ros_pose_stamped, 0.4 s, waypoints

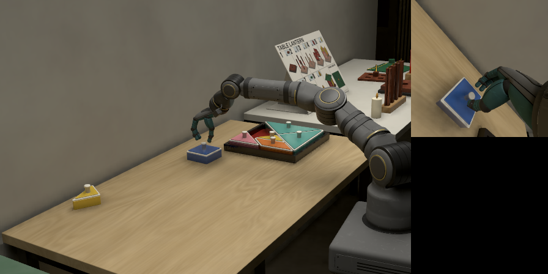R 691 -168 871, 5 -5 -100, 99 -13 6, 32, tips 12 17 104, 18 61 105, 3 62 105. Base. Camera -189 1501 1497, 44 -84 -31, -89 -45 -4
pose: {position: {x: 0.6906, y: -0.1677, z: 0.8714}, orientation: {x: 0.752, y: 0.658, z: 0.005, w: 0.035}}
gripper: {position: 0.0317}
thumb: {thumb_x: 0.0123, thumb_y: 0.0172, thumb_z: 0.1044}
index: {index_x: 0.0179, index_y: 0.0611, index_z: 0.1049}
middle: {middle_x: 0.0030, middle_y: 0.0619, middle_z: 0.1052}
base: {forward: 0.0000, left: 0.0000, turn_left: 0.000}

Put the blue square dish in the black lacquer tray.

pose: {position: {x: 0.6914, y: -0.1693, z: 0.8489}, orientation: {x: 0.753, y: 0.658, z: 0.005, w: 0.035}}
gripper: {position: 0.0319}
thumb: {thumb_x: 0.0125, thumb_y: 0.0169, thumb_z: 0.1044}
index: {index_x: 0.0178, index_y: 0.0604, index_z: 0.1049}
middle: {middle_x: 0.0031, middle_y: 0.0624, middle_z: 0.1050}
